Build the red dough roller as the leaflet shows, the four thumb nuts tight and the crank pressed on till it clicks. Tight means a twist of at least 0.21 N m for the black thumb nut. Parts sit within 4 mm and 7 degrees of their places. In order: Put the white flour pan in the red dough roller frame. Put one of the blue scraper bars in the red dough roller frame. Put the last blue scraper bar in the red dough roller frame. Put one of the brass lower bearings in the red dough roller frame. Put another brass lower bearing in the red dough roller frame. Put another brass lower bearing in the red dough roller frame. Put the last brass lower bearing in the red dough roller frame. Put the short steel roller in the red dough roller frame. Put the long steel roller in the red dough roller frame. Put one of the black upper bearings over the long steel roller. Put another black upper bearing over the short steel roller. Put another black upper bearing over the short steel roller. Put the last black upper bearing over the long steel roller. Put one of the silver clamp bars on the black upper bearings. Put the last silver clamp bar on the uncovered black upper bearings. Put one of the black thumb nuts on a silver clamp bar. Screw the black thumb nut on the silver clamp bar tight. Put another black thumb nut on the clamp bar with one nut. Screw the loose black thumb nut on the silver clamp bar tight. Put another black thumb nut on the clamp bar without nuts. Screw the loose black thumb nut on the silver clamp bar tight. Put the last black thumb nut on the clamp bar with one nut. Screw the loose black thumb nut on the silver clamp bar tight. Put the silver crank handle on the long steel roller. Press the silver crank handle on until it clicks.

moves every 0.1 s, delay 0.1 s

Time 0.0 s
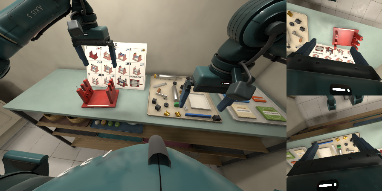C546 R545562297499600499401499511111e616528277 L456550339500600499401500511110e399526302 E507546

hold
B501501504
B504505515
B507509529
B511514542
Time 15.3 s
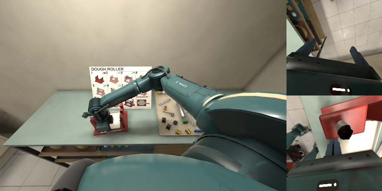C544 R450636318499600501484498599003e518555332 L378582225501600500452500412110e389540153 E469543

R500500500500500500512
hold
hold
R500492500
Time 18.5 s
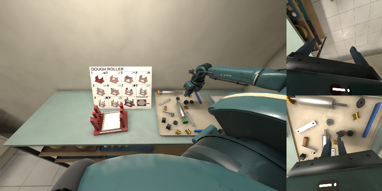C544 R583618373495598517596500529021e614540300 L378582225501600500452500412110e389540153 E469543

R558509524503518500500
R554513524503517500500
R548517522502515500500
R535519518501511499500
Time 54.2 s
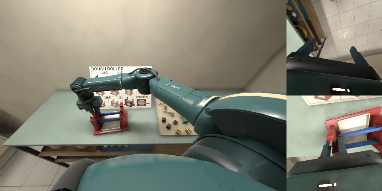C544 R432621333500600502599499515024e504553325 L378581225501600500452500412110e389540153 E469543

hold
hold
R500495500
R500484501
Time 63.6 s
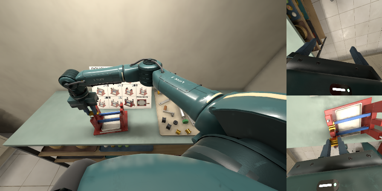C544 R433607324501600502599499515023e507546328 L378581225501600500452500412110e389540153 E469543

R499509499
R499509499
R500513500
R500518500
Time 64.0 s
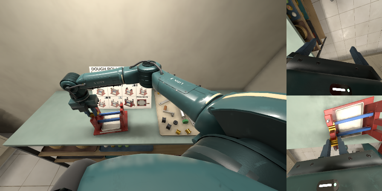C544 R433610324501600502599499515023e506547327 L378581225501600500452500412110e389540153 E469543

R501520500
R501519499
R501514499
R501510499
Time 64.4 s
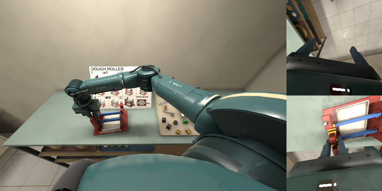C544 R433617324500600502599499515023e506552327 L378581225501600500452500412110e389540153 E469543

R502505499
hold
hold
R500500500500500500500
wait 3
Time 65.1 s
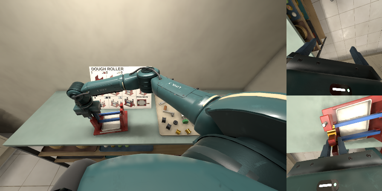C544 R433620324500600503599500515023e506553326 L378581225501600500452500412110e389540153 E469543

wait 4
R500500500500500500514
R500500500500500500509
hold
hold
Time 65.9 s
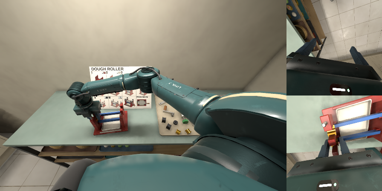C544 R433621324500600503599500515032e506553326 L378581225501600500452500412110e389540153 E469543

R500497500
R500486500
R501472501499500500500
R500459500
R499455499
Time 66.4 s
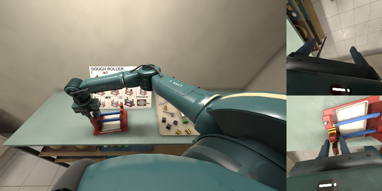C544 R433614324500600502599500515032e507550327 L378581225501600500452500412110e389540153 E469543

R498463498499500499500
R499477499
R500490500
R500497500
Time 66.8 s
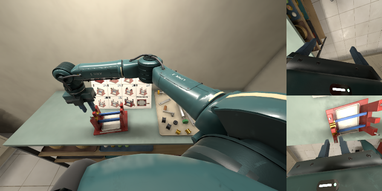C544 R433599324500600501599499515032e506542328 L378581225501600500452500412110e389540153 E469543

hold
hold
B499500498
B496502487
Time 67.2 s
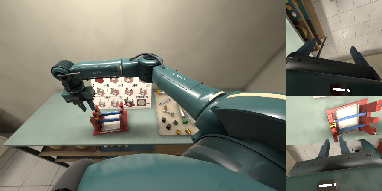C544 R433598324501600501599499515032e506541328 L378581225501600500452500412110e389540153 E469543

B490506471
B487508460
B487507462
B492504476
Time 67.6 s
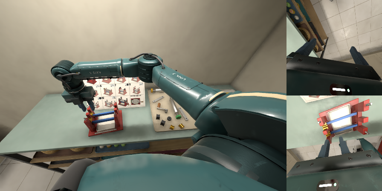C544 R433598324501600501599499515032e504541329 L378581225501600500452500412110e390540152 E469543

hold
hold
hold
R500500500
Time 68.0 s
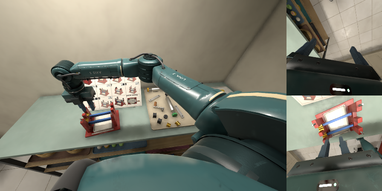C544 R433598324501600501599499515032e506541328 L378581225501600500452500412110e389540153 E469543

hold
hold
R511494501500502500500
R525489501500504500503
R542495501500507500500
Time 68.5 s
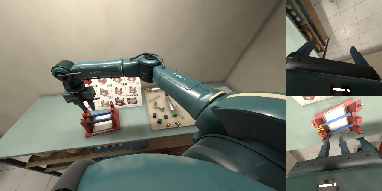C544 R435597324501600501599499514032e508541329 L378581225501600500452500412110e389540153 E469543

R554506501500509500495
R559514502500510500500
R560517502499510499500
R561518501499510499500
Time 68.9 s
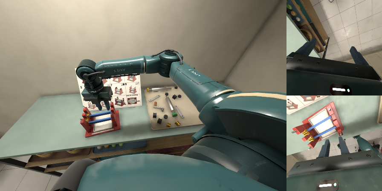C544 R456598324500600502600500502030e529542337 L378581225501600500452500412110e389540153 E469543

R562519501500510500500
R563519501500510499500
R562517502499510499500
R562517501499510499500
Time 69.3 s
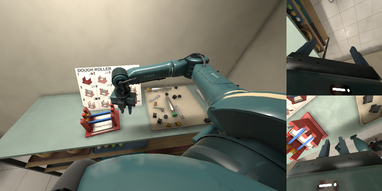C544 R479605325500600502599500488030e555545339 L378581225501600500452500412110e389540153 E469543

R561516501500510500500
R560516502500510500500
R560517502500510499500
R560517502500510499500
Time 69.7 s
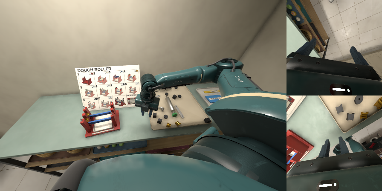C544 R509613325500600501596500471030e583547330 L378581225501600500452500412110e389540153 E469543

R559517502500510499500
R554520501500509500500
R546523501500508500500
R530523501
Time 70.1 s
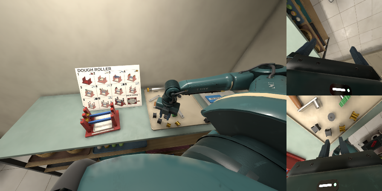C544 R532620326501600501591499459030e604544313 L378581225501600500452500412110e389540153 E469543

R514518501500502499500
R504510501
hold
hold
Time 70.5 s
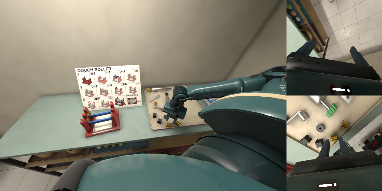C544 R543629326501600501588499453030e608543309 L378581225501600500452500412110e389540153 E469543

R500500500
R500499499500501500470
R498495497500503500500
R496491495500505501500
R496493496500505501500
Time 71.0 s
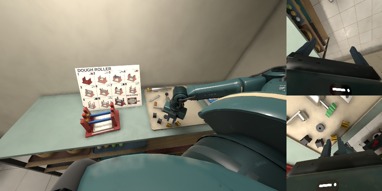C544 R542628326502600501587499451017e608543309 L378581225501600500452500412110e389540153 E469543

R497498497500504500500
R498500498
hold
hold
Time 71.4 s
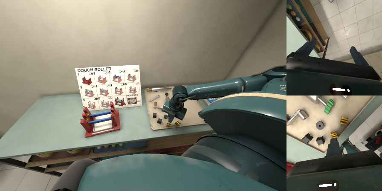C544 R541626324501600501584499446000e608543309 L378581225501600500452500412110e389540153 E469543

R500510499
R501520499499500500500
R500522500
R499517501
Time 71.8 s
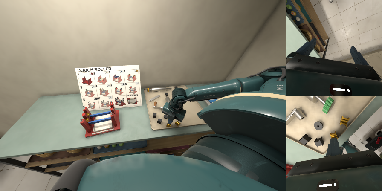C544 R541631324501600500584499446000e607544310 L378581225501600500452500412110e389540153 E469543

R500510500
hold
hold
hold
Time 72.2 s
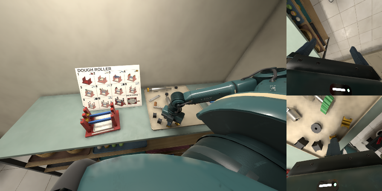C544 R541636324501600500584499446000e606546312 L378581225501600500452500412110e389540153 E469543

hold
R500501500
R500502500
R500502500
R500502500
R500502500
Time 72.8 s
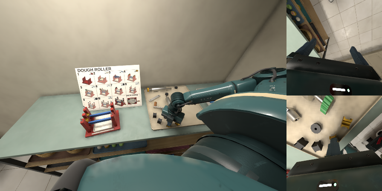C544 R541636324501600500584499446000e606546312 L378581225501600500452500412110e389540153 E469543

R499502502
R499502507
R498502511
R499502510
R499502508
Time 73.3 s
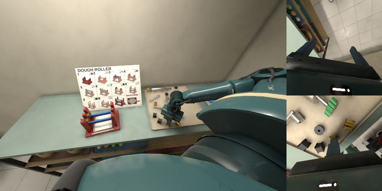C544 R540636327501600500584499446000e605546313 L378581225501600500452500412110e389540153 E469543

hold
hold
hold
R500489501
R500480503500499500535
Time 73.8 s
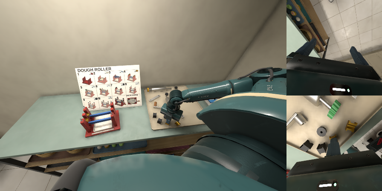C544 R540636328501600500584499446000e604547313 L378581225501600500452500412110e389540153 E469543

R501484503500496500500
R502493503501494500500
R501498502501495500500
R500499501500498500500
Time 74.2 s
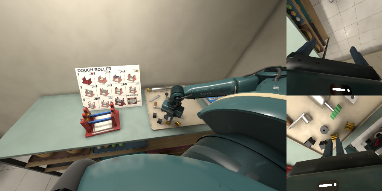C544 R541630329501600500587499451017e606545311 L378581225501600500452500412110e389540153 E469543

hold
hold
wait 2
R499502497
R498504495
